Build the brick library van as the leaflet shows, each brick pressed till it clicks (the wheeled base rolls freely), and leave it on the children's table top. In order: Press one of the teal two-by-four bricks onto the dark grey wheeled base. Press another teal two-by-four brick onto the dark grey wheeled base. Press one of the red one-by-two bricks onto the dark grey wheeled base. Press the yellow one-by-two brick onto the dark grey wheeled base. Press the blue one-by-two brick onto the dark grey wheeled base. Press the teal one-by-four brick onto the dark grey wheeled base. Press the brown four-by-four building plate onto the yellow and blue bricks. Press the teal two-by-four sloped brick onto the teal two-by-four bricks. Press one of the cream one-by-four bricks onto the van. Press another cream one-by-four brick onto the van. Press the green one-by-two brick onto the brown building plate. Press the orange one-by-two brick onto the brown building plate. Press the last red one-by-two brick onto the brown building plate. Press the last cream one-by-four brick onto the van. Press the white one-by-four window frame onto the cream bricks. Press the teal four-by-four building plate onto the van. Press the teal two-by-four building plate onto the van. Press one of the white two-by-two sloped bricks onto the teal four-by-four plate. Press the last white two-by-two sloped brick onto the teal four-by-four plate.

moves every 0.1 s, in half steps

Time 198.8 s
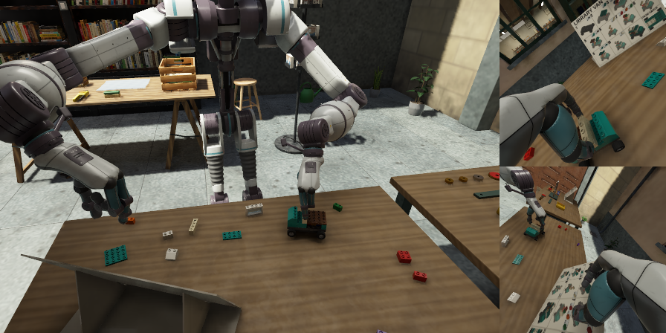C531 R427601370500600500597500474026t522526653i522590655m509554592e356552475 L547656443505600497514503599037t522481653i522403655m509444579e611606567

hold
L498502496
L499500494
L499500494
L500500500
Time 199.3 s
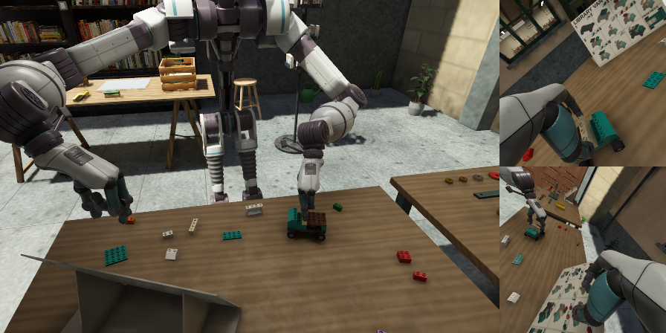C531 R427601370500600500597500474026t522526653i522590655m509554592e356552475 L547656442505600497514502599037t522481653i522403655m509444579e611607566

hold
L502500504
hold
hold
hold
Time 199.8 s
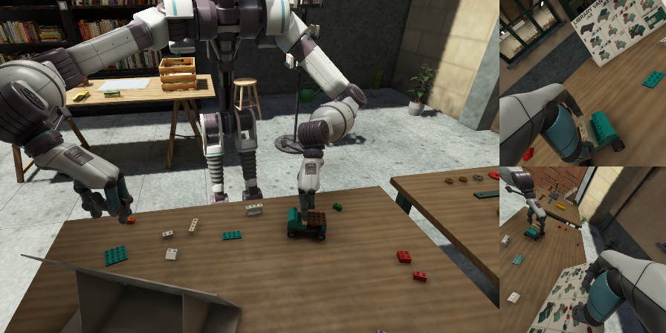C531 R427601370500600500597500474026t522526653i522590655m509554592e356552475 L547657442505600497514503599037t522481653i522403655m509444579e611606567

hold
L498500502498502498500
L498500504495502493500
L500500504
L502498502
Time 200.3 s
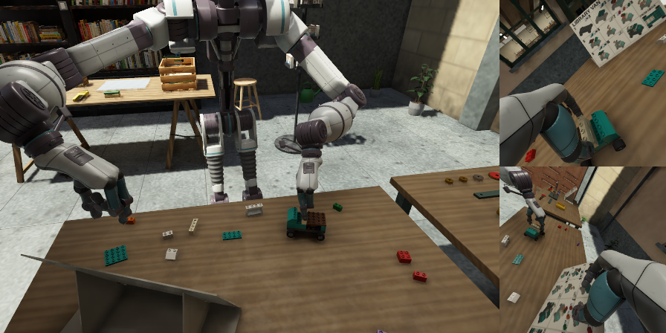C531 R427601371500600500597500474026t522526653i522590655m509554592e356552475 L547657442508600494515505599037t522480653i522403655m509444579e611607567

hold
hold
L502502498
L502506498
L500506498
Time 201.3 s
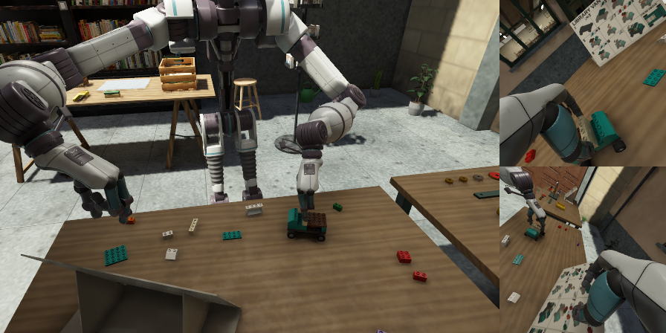C531 R427601371500600500597500474026t522526653i522590655m509554592e356552475 L547657442508600495515504599037t521480653i522403655m509444579e611607567

L500504502
L500504500
hold
hold
hold
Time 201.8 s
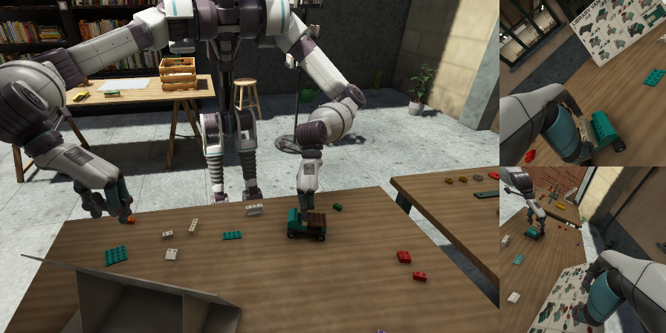C531 R427601371500600500597500474026t522526653i522590655m509554592e356552475 L547657442508600494515504599037t521480653i522403655m509444579e611607567

L500502500
L500500500500502500500
hold
L502498502
L502498502
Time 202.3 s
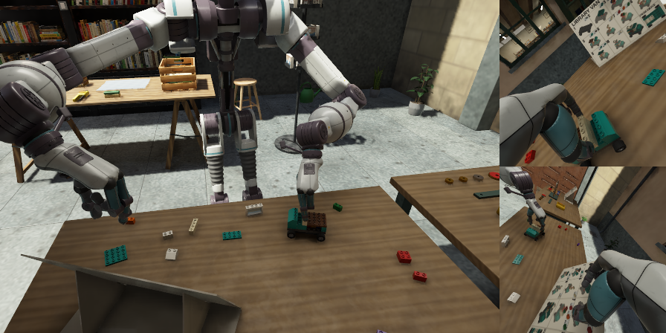C531 R427601370500600500597500474026t522526653i522590655m509554592e356552475 L547657442508600494516504599037t521481653i522403655m509444579e611607567

hold
L502502500t503474495i503526495
L502504498
L500504496
L498504496
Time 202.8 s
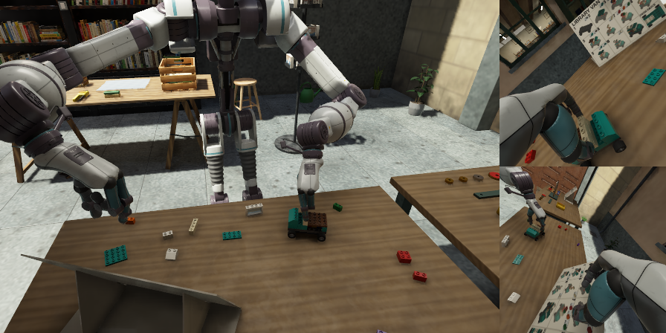C531 R427601371500600500597500474026t522526653i522590655m509554592e356552475 L548657442508600494516504599037t522481653i522404655m509444579e611607567

L499504494
hold
L500506498
L500506502
hold
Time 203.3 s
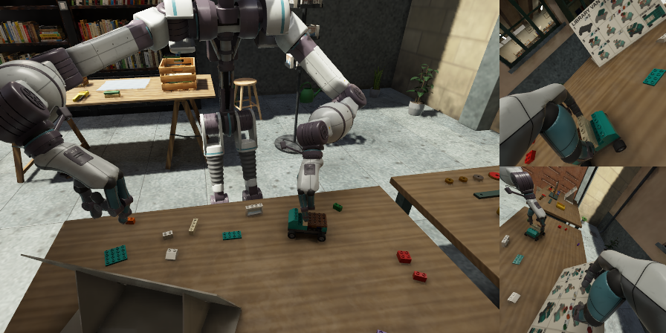C531 R427601371500600500597500474026t522526653i522590655m509554592e356552475 L548657441508600494516504599037t522481653i521404655m509444579e611607567

L498506500
Lt502472494i503526495
hold
hold
L500504500
L500500500
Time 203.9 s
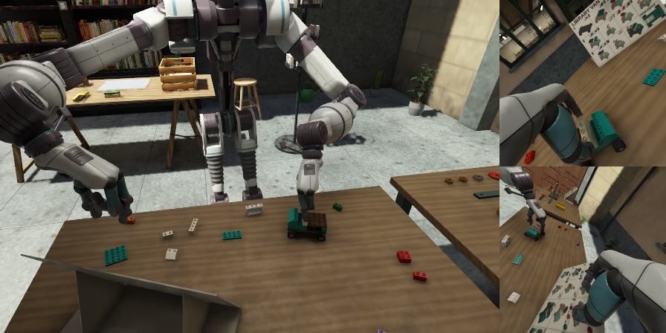C531 R427601371500600500597500474026t522526653i522590655m509554592e356552475 L547657441508600494516504599037t522481653i521404654m509444579e611607567

L502500500
Lt502473495
L502498500
L500500500
L500502500t501474496i503525496
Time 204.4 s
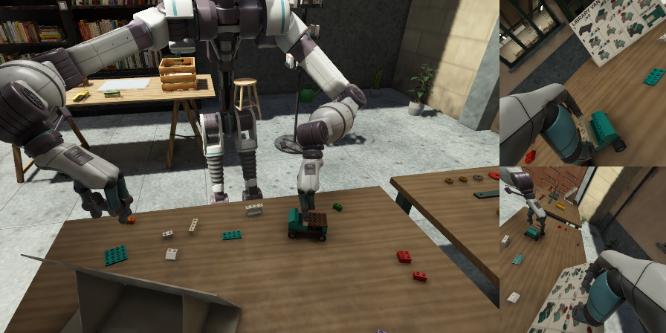C531 R427601370500600500597500474026t522526653i522590655m509554592e356552475 L548657441508600494516504599037t522481653i521404654m509444579e611607567

L500504500
L500506498
L498506496
L499504494
L499506494t501474496i503523496
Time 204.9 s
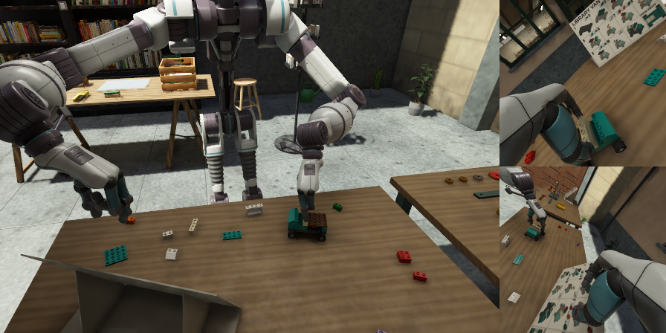C531 R427601371500600500597500474026t522526653i522590655m509554592e356552475 L548657441508600494516504599037t521482653i521404655m509444579e610607566

L500506498t501474496
L500506504t502475496i503522496
L502506502
L502508498t502474495
Lt502473495i503524496
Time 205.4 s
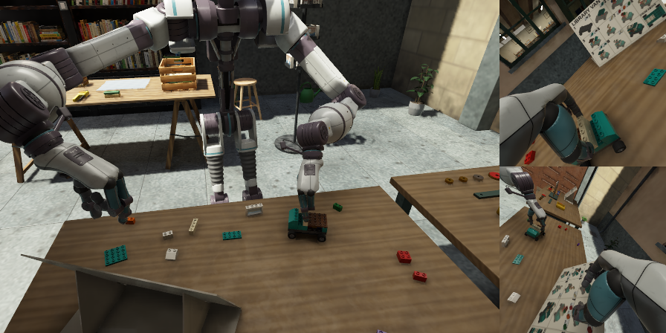C531 R427601371500600500597500474026t522526653i522590655m509554592e356552475 L548657441508600494516504599037t521481653i521404655m509444579e610607566

hold
L500506498
hold
hold
hold
L500504498
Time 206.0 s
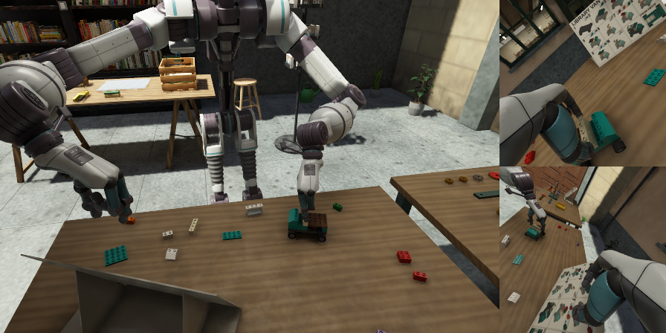C531 R427601371500600500597500474026t522526653i522590655m509554592e356552475 L548657441508600494516504599037t521481653i521404655m509444579e610607566

L500500498
L500498498
L500496498
L500492500
L500490502
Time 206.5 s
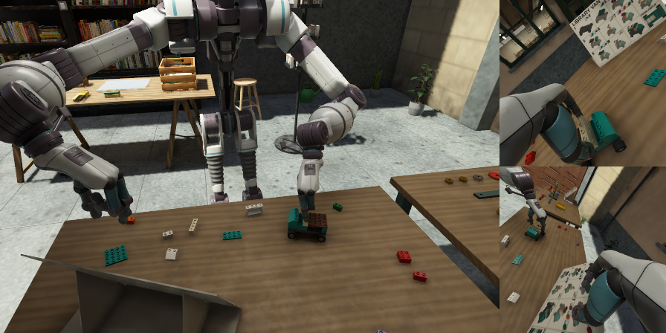C531 R427601370500600500597500474026t522526653i522590655m509554592e356552475 L548657441508600494516504599037t521481653i521404655m509444579e611607566

hold
hold
L498500500500502500500
hold
hold
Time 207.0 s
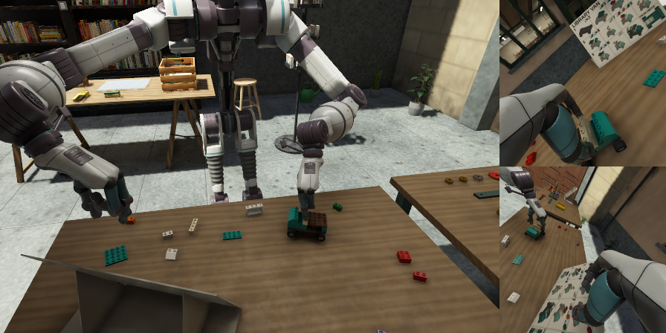C531 R427601370500600500597500474026t522526653i522590655m509554592e356552475 L547656441508600494516505599037t521481653i521404655m509444579e611607566

hold
hold
L502498500503500506500
L504498498507500513500
L506496499
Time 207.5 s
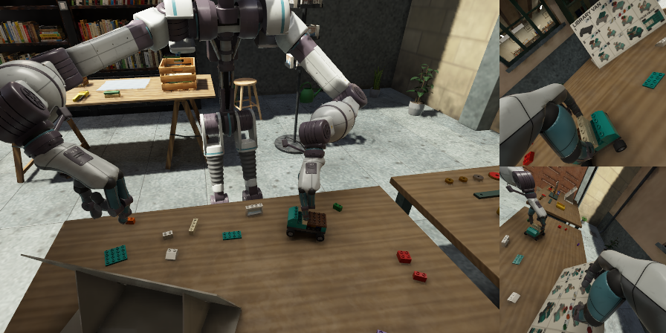C531 R427601370500600500597500474026t522526653i522590655m509554592e356552475 L548655441504600496516503599037t521481653i521404655m509444579e612606566

Le508492497
L502498500
hold
L500500500
L500502500
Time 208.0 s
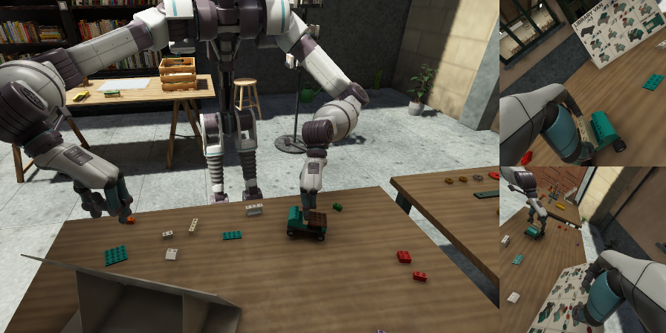C531 R427601370500600500597500474026t522526653i522590655m509554592e355552475 L548655441502600497516503599037t521481653i521404655m509444579e613605566

L500504498
L500502496
L500502496
L500502496
L500500500
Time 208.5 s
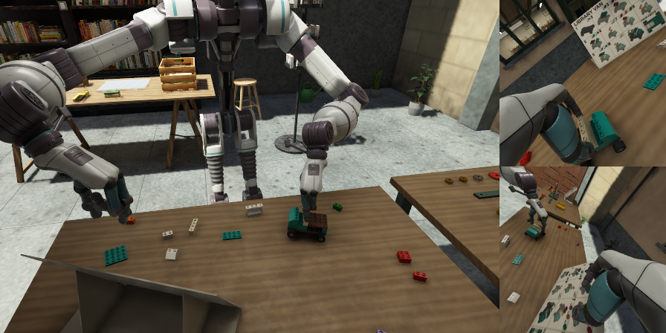C531 R427601370500600500597500474026t522526653i522590655m509554592e355552475 L548656440502600497516502599037t521481653i521404655m509444579e612605565

L498500504
L498500504
hold
hold
hold
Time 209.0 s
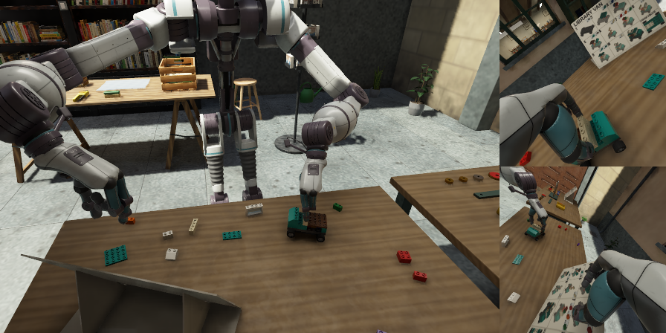C531 R427601370500600500597500474026t522526653i522590655m509554592e355552475 L548656440502600497516503599037t521481653i521404655m509444579e612605565

hold
hold
hold
L500502500
hold
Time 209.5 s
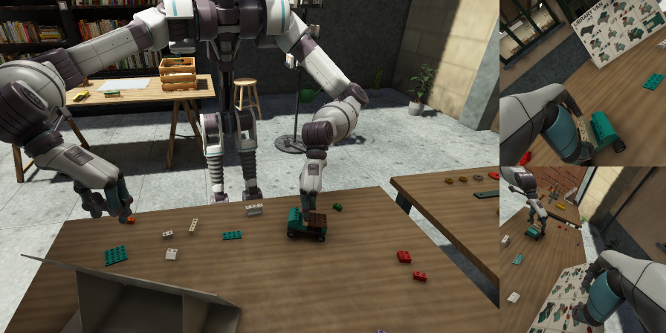C531 R427601370500600500597500474026t522526653i522590655m509554592e355552475 L548656440502600497516503599037t521481653i521404655m509444579e612605565

L500504500
L500504498
L500504500
L500502500
L502504500
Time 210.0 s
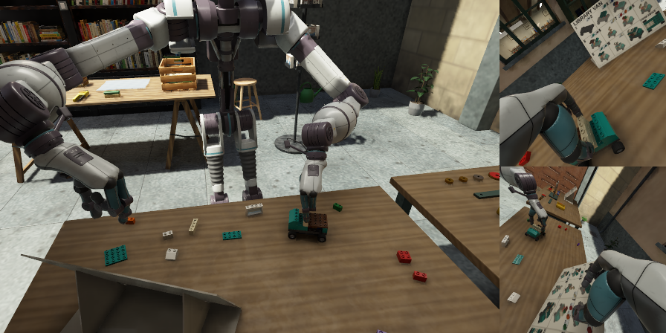C531 R427601371500600500597500474026t522526653i522590655m509554592e355552475 L548657440502600497516503599037t521481653i521404655m509444579e612606566

L502504500
L502508500
L500512498
L500514498
L502516498
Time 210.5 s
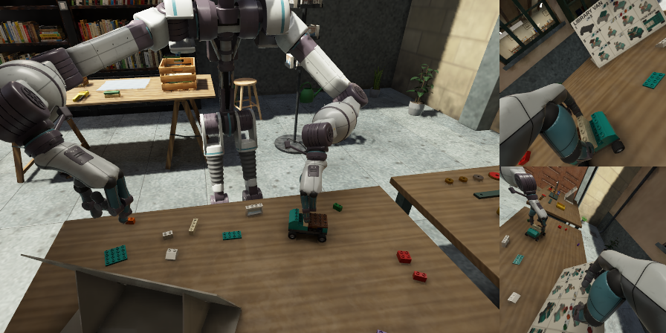C531 R427601371500600500597500474026t522526653i522590655m509554592e356552475 L548658440502600497516503599037t521481653i521404655m509444579e612606566

L502516498
L502516498
hold
hold
Lt503473495i504526495
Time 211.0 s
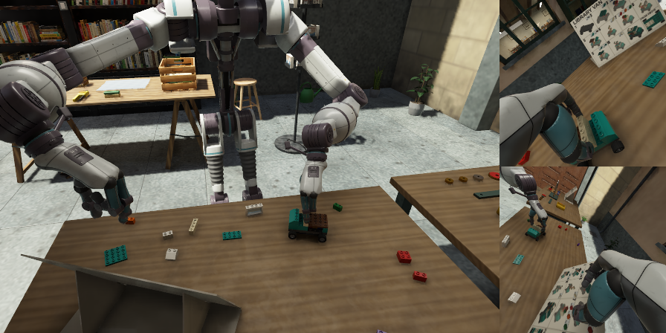C531 R426601371500600500597500474026t522526653i522590655m509554592e356552475 L548658440502600497516502599037t521481653i521404655m509444579e612606566

Lt503472495
hold
hold
L500508500t502475496i503523496
L500504500t501490499i501510499
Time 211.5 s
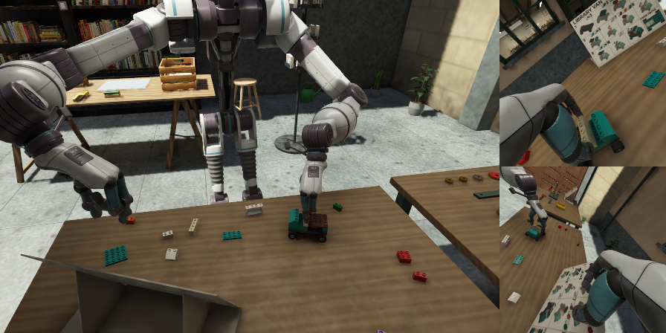C531 R426601371500600500597500474026t522526653i522590655m509554592e356552475 L548658440502600497516502599037t521481653i521404655m509444579e612606566

L502502498t500501500i500501500
L502500498i500499500
Lt500501500
L500496500i500499500
L500482500t500501500i500498500
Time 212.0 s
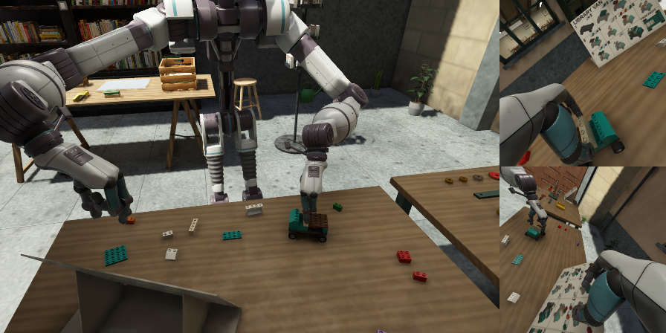C531 R427601370500600500597500474026t522526653i522590655m509554592e355552475 L548658440502600497516502599041t521484653i521402655m509444579e612606566

L504466504500496502500t501494500i501505500m500502514
L522452518500484502500t501480498i502519498m500502511
L547454536502468500500t502468495i504530494m500501504
L571468559502450500500t503466492i505532491m500500496
L585486576502438502500t499510502i498489502m500500504e521498574
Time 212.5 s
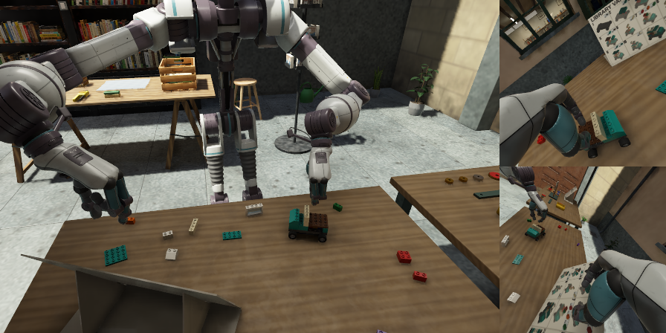C531 R427601370500600500597500474026t522526653i522590655m509554592e355552475 L554648445502600498501502600004t523460650i524425651m509446588e616604572

L597500583502432502500t498518505i497481506e521498582
L601504580502432500500t498522505i496478505e517496576
L597520577502434500500e507502571
L590540571502438500500e500506564
L565568552502454500500i500499500e491514549
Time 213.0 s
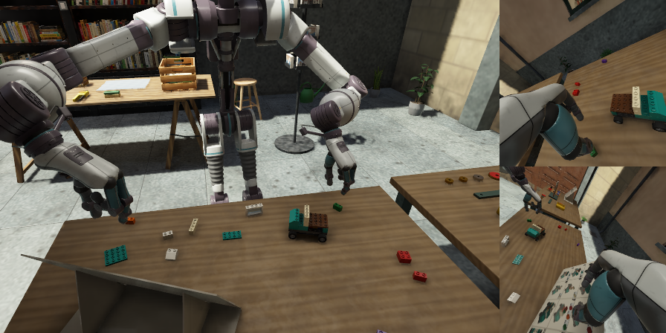C531 R427601371500600500597500474026t522526653i522590655m509554592e356552475 L580651466500600499443501582027t521475654i522409655m509446593e619604592

L539584532502474498500
L515580515502488498500
L502556504
L498526500
hold
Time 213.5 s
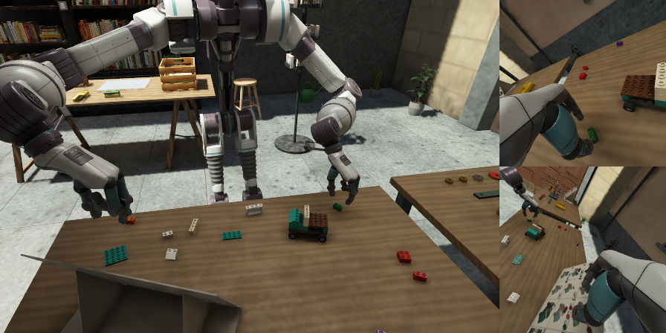C531 R427601370500600500597500474026t522526653i522590655m509554592e355552475 L585666470500600499433500574028t521476654i522408655m509446593e616608597

L500502500
hold
hold
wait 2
L500510502
L502522502502502500500
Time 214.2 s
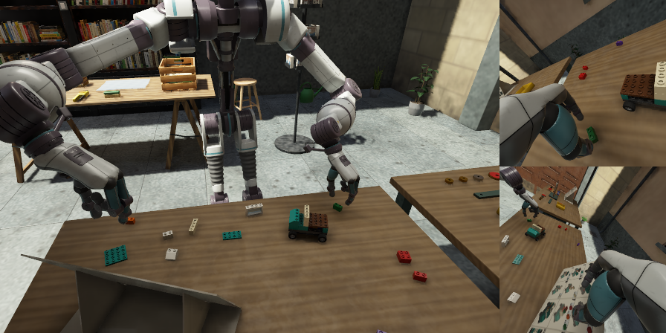C531 R427601370500600500597500474026t522526653i522590655m509554592e356552475 L585666470500600499433501574028t521476654i522408655m509446593e615608597

L502534502
L502536500
L500532500
L500524500
L498514502
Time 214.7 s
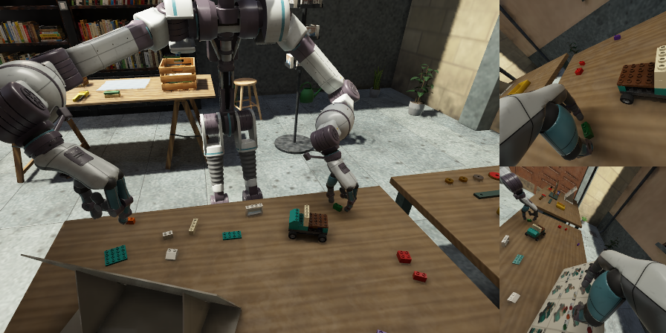C531 R427601370500600500597500474026t522526653i522590655m509554592e356552475 L585674470500600500434500575028t521476654i522408655m509446593e614610597

hold
hold
Lt500497500i500502500
Lt500493500i500505500
Lt500490500i501508500
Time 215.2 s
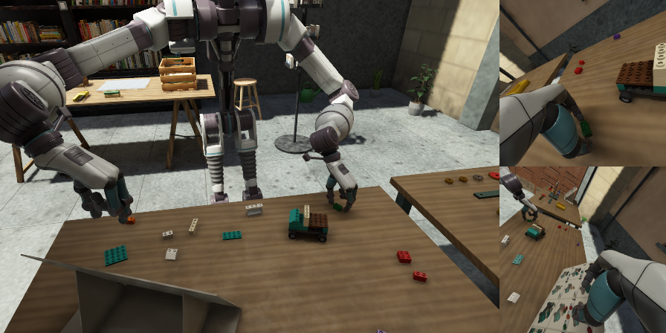C531 R427601370500600500597500474026t522526653i522590655m509554592e356552475 L585675471500600500434500575022t521471654i522412655m509446593e613610597

Lt500494499i501510500
Lt500495500i501505500
Lt500496500i501505500
Lt501489497i502510497m500500498
Lt502477493i503523493m500501496
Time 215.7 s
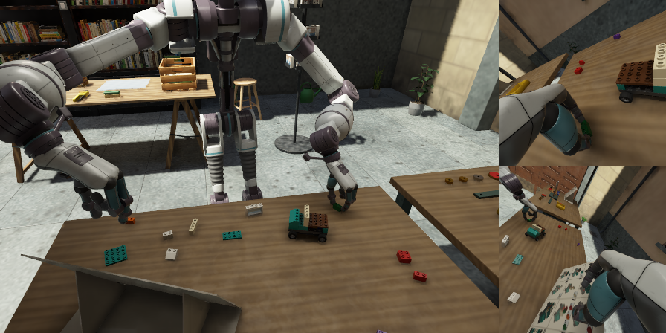C531 R427601370500600500597500474026t522526653i522590655m509554592e356552475 L585675471500600500434500575013t521466653i523419655m509446592e613610597

Lt503472490i504527490
Lt503474491i504526491m500500496
Lt503473491i504527491m500500496
Li505527491m500500496
Lm500500496
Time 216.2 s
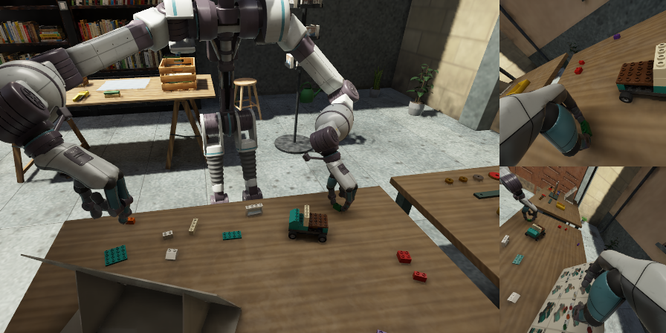C531 R427601370500600500597500474026t522526653i522590655m509554592e356552475 L585675471500600500434500575011t521464653i524419655m509446585e613610597

Lt503475492i504526491m500500496
L500490500t504476493i503524492m500500496
L502474498t504477493m500500497e512486497
L489456485500512500500i504523493m500499497e519480486
L465444461500532500500t503478494i503522493
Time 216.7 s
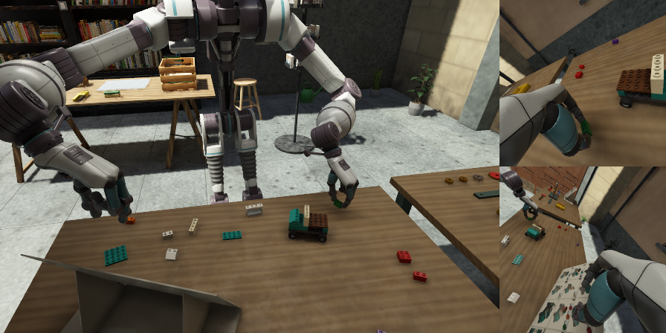C531 R427601370500600500597500474026t522526653i522590655m509554592e356551475 L584668469500600500438500578012t521464653i524419655m509446580e615608596

L439442440500552502500
L425436423500562502500m500499499
L419434418500566502500t503479494
L417434418500566502500i503521494
L423436423500562502500e506470412
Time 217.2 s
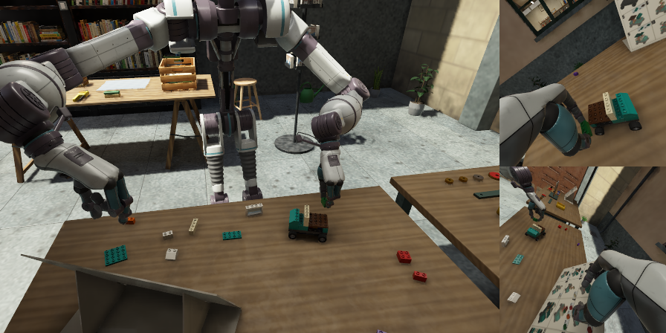C531 R427601370500600500597500474026t522526653i522590655m509554592e356552475 L565653450501600500487500599012t521465653i523419655m509444578e618603579

L428442427498558502500e502470414
L443460443498546502500t503480495i503520494
L463486462500530504500t503481495i503519494
L482506482500516504500t503482495i503518495
L491518493500506502500t503483495
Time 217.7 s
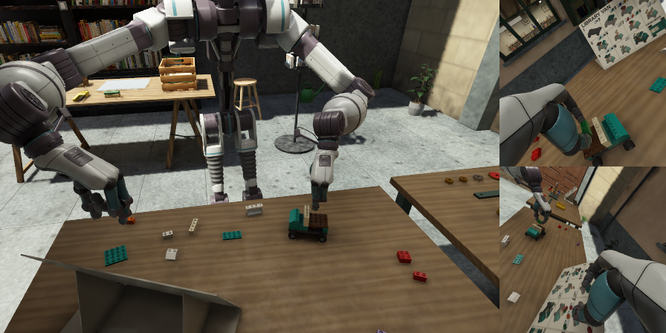C531 R427602370500600500597500474026t522526653i522590655m509554592e356552475 L555648440500600500516500599013t522465653i523419655m509444578e617599565

L496520498i503517495
L498512500i502517495
Lt502482495i502518495
Lt502481495i502519494
Li503519494
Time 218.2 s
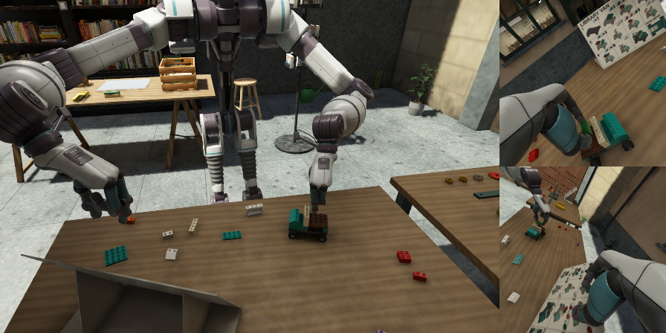C531 R427601370500600500597500474026t522526653i522590655m509554592e356552475 L554650439500600500516500599013t522465653i523419655m509444578e616600565

hold
hold
Lt503480494i503519494
hold
hold
L498508498
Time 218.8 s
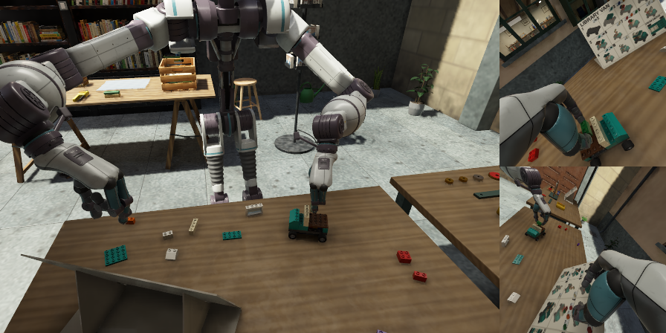C531 R427601370500600500597500474026t522526653i522590655m509554592e356552475 L554650439500600500516500599013t522465653i523419655m509444578e616600565

L498514496498498500500t502479494i503521494
L496520498
L498522500
L498524500
L500526502t502481495i503520494
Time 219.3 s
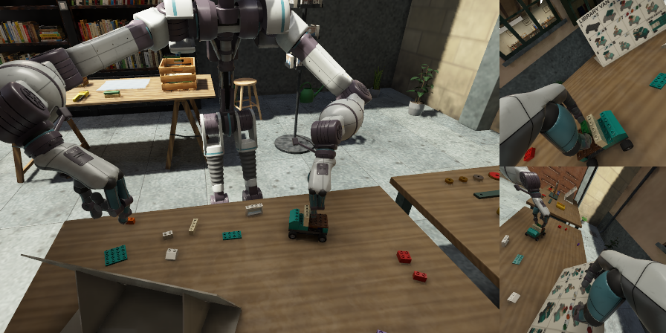C531 R427601370500600500597500474026t522526653i522590655m509554592e356552475 L554655439500600499515501599013t522465653i523419655m509444578e615602565

L500520504
L500516504t502482495i503518494
L498510502
L498508502
Lt502480494i503520494
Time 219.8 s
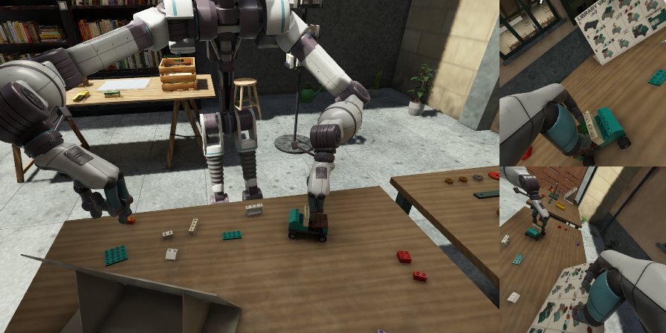C531 R427601370500600500597500474026t522526653i522590655m509554592e356552475 L553658440500600499515501599013t522465653i523419654m509444578e614604566

L500502500t503477493i504522493
Lt503476493i504523493
L500502500
L500504502
L500506502
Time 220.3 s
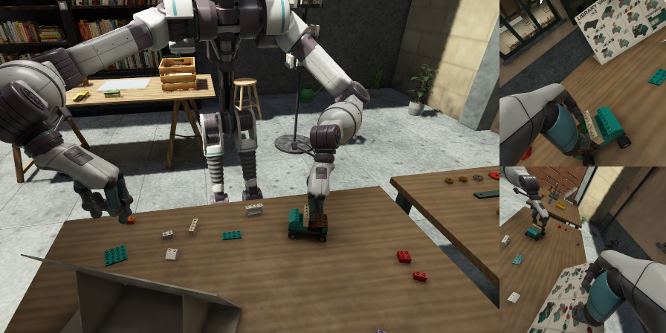C531 R427601370500600500597500474026t522526653i522590655m509554592e356552475 L553659440500600499515501599012t522465653i524419655m509444578e614604567

L500506502t503478494i503522493
L500502502
L500500504
Lt503480494i503521494
L500502498
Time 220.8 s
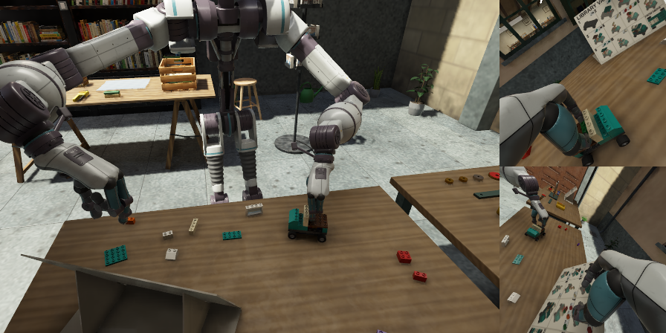C531 R427601370500600500597500474026t522526653i522590655m509554592e356552475 L553659440500600499515501599013t522465653i523419655m509444578e614604567

L500502496
Lt502481494i503519494
Lt502482495
Li502518495
Lt502480494i502519494
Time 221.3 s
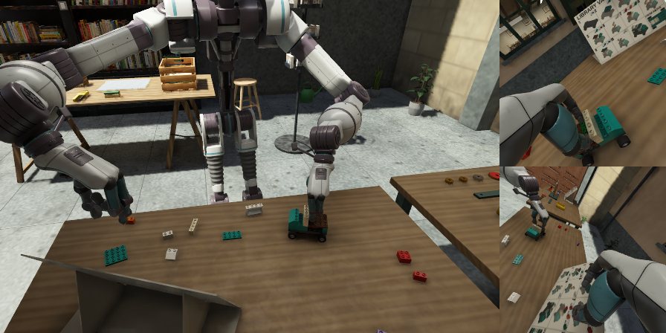C531 R427601371500600500597500474026t522526653i522590655m509554592e356552475 L553659440500600499515501599013t522465653i523419655m509444578e614604567

hold
hold
L500500500
L500498500t502479494i503520494
L500496500500498500500
L500496500
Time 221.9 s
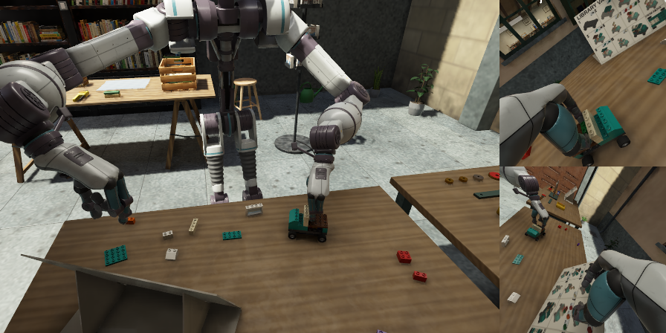C531 R427601370500600500597500474026t522526653i522590655m509554592e356552475 L553659440500600499515501599013t522465653i523419655m509444578e614604567

hold
hold
L500504500
L500506500
L498506498
L498504496
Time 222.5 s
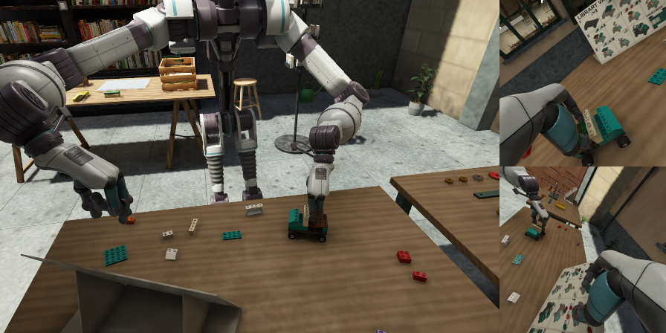C531 R427601371500600500597500474026t522526653i522590655m509554592e356552475 L553659440500600499514501599013t522465653i523419655m509444578e613604567

L499504494
hold
L500502498
L500502502
hold
